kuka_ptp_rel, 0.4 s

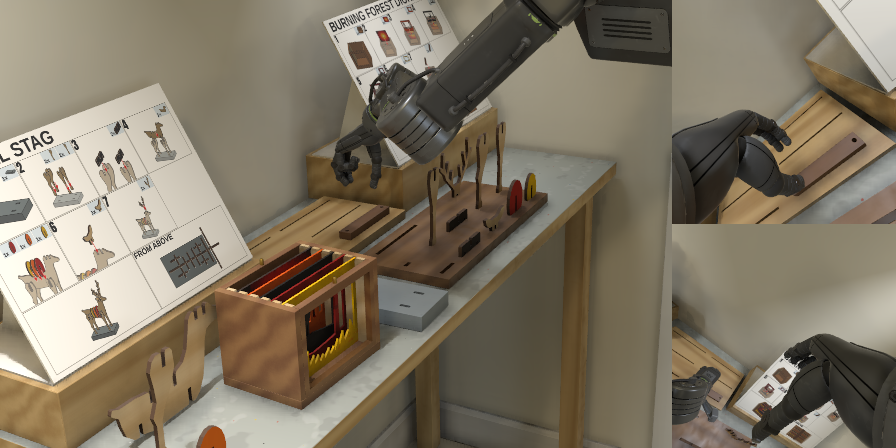R joints 126 27 -100 112 -95 81 -94, 474 -27 519, 0 0 -100, 100 0 0, 81, tips 13 -10 103, 18 89 104, 3 89 105, -11 90 102, -24 88 86. L joints 41 19 -68 85 11 -71 67, 545 46 111, -1 1 -100, -100 -6 1, 39, tips 12 -13 105, 20 -65 106, 5 -65 106, -9 -34 55, -18 -33 50. Torso joints 880. Base. Camera -469 1533 763, 54 -75 -38, -82 -57 -5

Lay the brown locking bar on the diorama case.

L: PTP_REL {A1 -0.70, A2 -3.58, A3 -2.01, A4 -8.27, A5 -2.17, A6 5.49, A7 1.83}
L: GRIP(39.3)
